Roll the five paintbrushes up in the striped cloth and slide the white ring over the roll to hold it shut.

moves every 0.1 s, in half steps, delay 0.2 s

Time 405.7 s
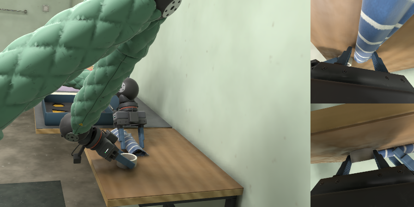C514 R490615514574558534458500591063e497487425 L491615542521587455591499541060e368565617

hold
L500500496500500500497
L500500496
L500500496500500500497
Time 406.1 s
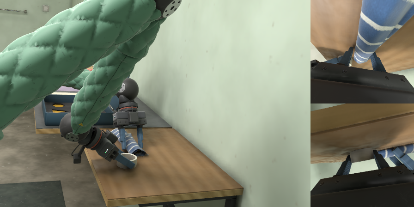C514 R490615514574558534458500591063e497487425 L491615543521587455591499541052e368565618

L499500498
L499500498500500500497
hold
hold
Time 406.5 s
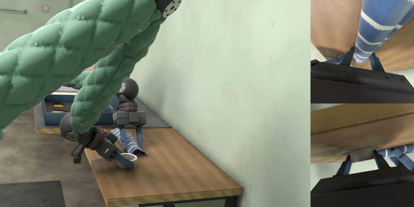C514 R490615514574558534458500591063e497487425 L491615542521586455591499541046e368565618

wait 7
L500500496501500502497
L500500496501500502496
L501500497500500500509
hold
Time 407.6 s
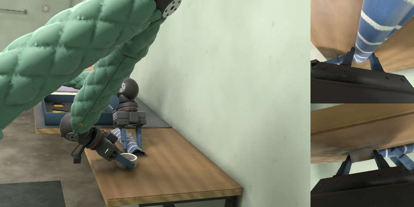C514 R490615514574558534458500591063e497487425 L491615542521587455591499541043e368565618

hold
hold
L500502496500500500497
hold
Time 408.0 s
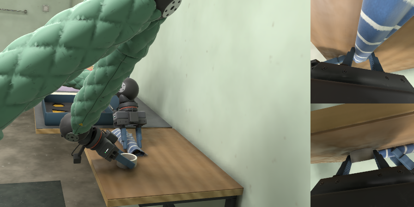C514 R490615514574558534458500591063e497487425 L491615543521587455591499541042e368565618

hold
L499498498500500500509
hold
L500500496
hold
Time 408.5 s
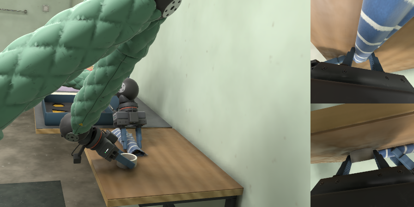C514 R490615514574558534458500591063e497487425 L491615543521586454591499541042e368565618

hold
hold
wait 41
L499500498502500499497
L499500498502500499496
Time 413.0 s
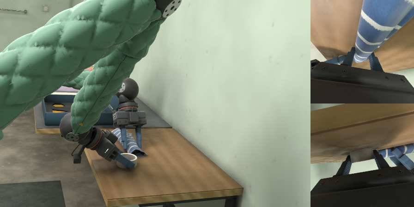C514 R490615514574558534458500591063e497487425 L491615542521586454591499541041e368565618

hold
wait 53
L501500497500500500497
L500500496500500500496
L500502496500500500509
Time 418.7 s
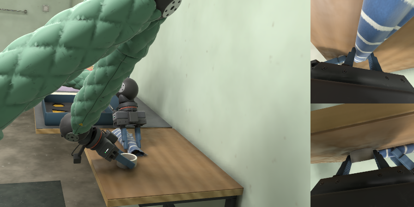C514 R490615514574558534458500591063e497487425 L490615543522587455591498541037e368565618

hold
hold
L500500496501500502497
hold
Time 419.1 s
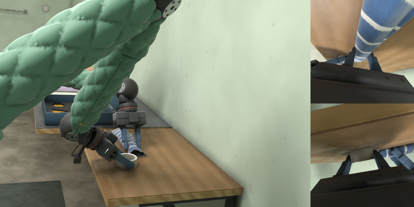C514 R490615514574558534458500591063e497487425 L491615543522587455591498541036e368565618

L501500497500500500500
hold
hold
hold
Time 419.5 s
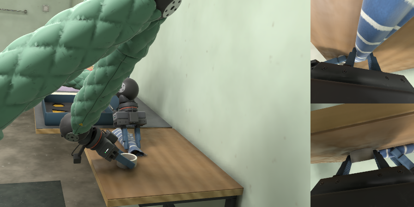C514 R490615514574558534458500591063e497487425 L491615543521587455591499541033e368565617

hold
hold
L500500496500500500504
hold
hold
L499500498500500500497
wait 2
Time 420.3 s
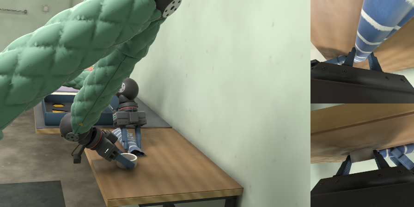C514 R490615514574558534458500591063e497487425 L491615542521587455591499541037e368565618

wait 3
R503494496
R504484495
R506476494501504506500e491494508 L500500496
R508472493502508512500
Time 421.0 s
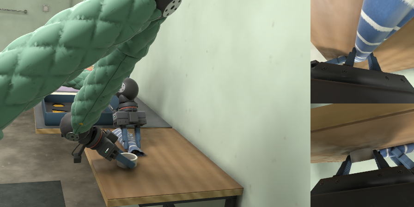C514 R490615514574558534458500591063e497487425 L491615543522587455591499541034e368565618

R509476495505512520500
R511482496506514524500
R514488497507518528500
R512488498508518530500e520520491
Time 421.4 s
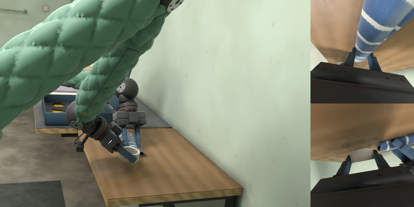C514 R492609513569566531465493593063e499484416 L490615543522587455591499541034e368565618

R510490497506518531500
R509488500508518530500
R511492499507518528500
R511492499507518528500
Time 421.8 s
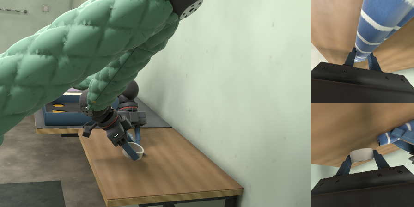C514 R494607513559577526478484596063e505487405 L491615543522587455591499541034e368565618

R509496500506518531500
R510498501506518531500e521536509
R509502500507518528500
R507502501507518528500
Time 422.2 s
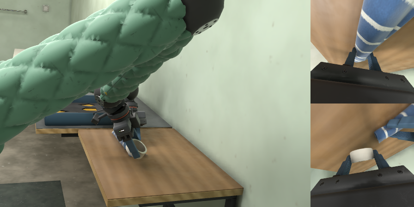C514 R496605514542588523499475597063e512493396 L491615543522587455591499541034e368565618

R510502501508518530500
R510502501508518530500
R510504501508518530500
R508502502507518528500
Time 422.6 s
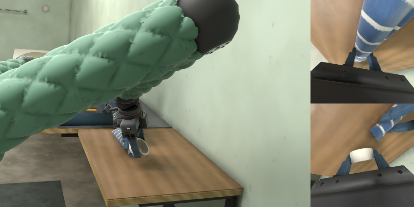C514 R498605514525594523517472594063e518500389 L491615543522587455591499541034e368565618

R508502502507518528500
R506500503506518531500
R508500502506518531500
R509500504507518528500
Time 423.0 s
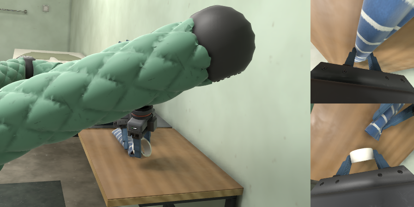C514 R499606515510596525534473590063e523509383 L491615543522587455591499541034e368565618

R509502504508520530500
R507504508508518530500
R507510508508518530500
R505512509507518528500e515548531
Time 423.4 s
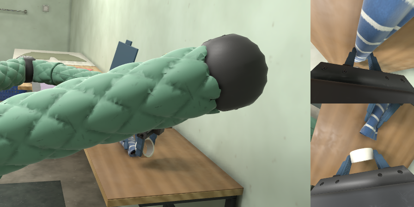C514 R501605517492595530552479583063e528519377 L491615543522587455591499541034e368565618

R505510509508518530500
R503510510508518530500
R505510509507518528500
R503508510506516524500
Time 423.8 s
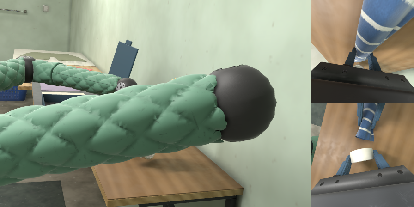C514 R503607520474589538568489573063e532530373 L491615543522587455591499541034e368566618

R504506507505512520500
R502504503503508514500
hold
hold
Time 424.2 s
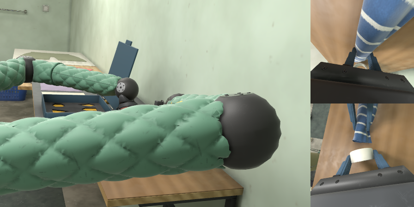C514 R503609522463582544576499565063e534539371 L491615543522587455591499541034e367566618

hold
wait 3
L500500496500500500497
L500500496500500500496
L499500498500500500509
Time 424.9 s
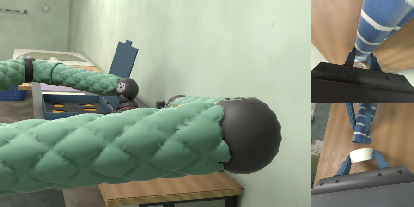C514 R503609522463581545577500564063e535541370 L491615543522587455591499541034e367566618

hold
hold
L500500496
L500500496501500502497
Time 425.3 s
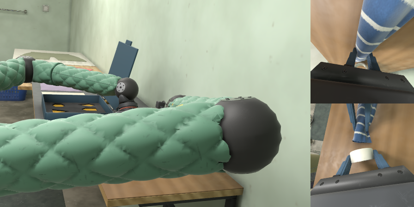C514 R503609522463581545577500564063e535541370 L491615543522586455591499541033e367566618

hold
hold
hold
hold
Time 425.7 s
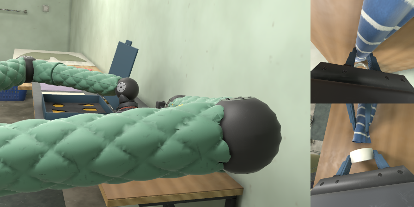C514 R503609522463581545577500564063e535541370 L491615543521587455591499541030e368565618

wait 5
L501500497499500498500
L501498497
L499494498496500497500
L498492497494500497500
L498492497494500497500
